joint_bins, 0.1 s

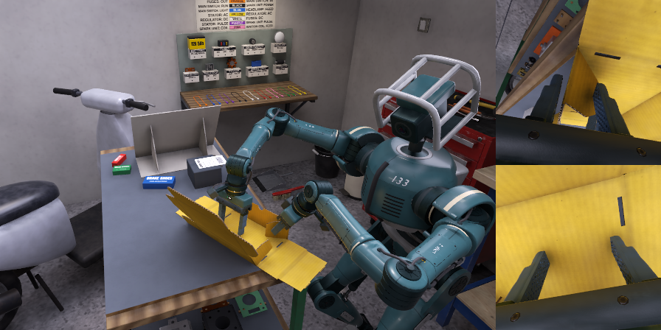R joints 109 33 -110 84 -76 73 -160, 555 -155 878, 16 9 -98, 48 -88 0, 75. L joints 90 22 -81 111 -103 71 28, 426 -62 905, 28 -45 -85, 88 47 4, 39. Torso joints 257. Base. Camera 822 690 1596, -31 -82 -49, -94 35 1

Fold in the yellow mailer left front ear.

128 128 128 128 128 128 128 175 128 128 128 128 128 128 128 130 128 128 128 128
